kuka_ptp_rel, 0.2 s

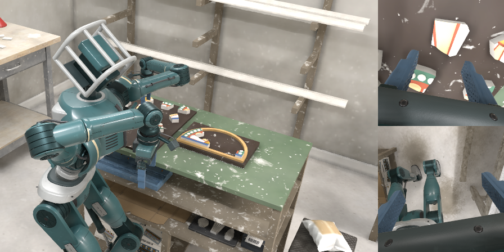R joints -9 128 37 119 -46 90 -135, 321 -264 1137, 0 0 -100, 0 -100 0, 110. L joints 100 42 94 99 84 79 34, 54 656 903, 0 0 -100, 12 99 0, 63. Torso joints 359. Base. Camera 609 -1355 1965, -13 86 -50, 98 20 8

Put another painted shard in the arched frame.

L: PTP_REL {A1 -0.32, A2 2.98, A3 0.62, A4 -2.00, A5 0.11, A6 -0.26, A7 1.85}
